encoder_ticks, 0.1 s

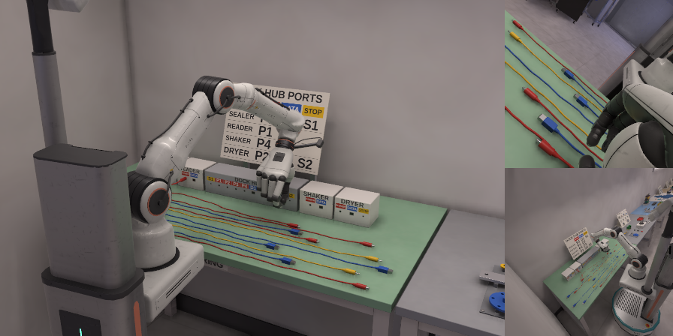R joints 17 46 74 -57 127 120, 532 -215 64, -10 0 -100, -100 0 10, 5, tips 24 48 154, 25 86 157, 9 62 105, -14 57 93, -31 55 84. Torso joints 521. Base. Camera -1071 -776 831, 87 36 -35, 38 -93 -1
2243,2568,2889,1403,3489,3410,5,24,48,154,25,86,157,9,62,105,-14,57,93,-31,55,84,521,0,0,2048

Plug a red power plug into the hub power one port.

2274,2600,2863,1416,3490,3435,5,24,48,154,26,86,157,9,62,106,-14,57,94,-30,55,84,521,0,0,2048
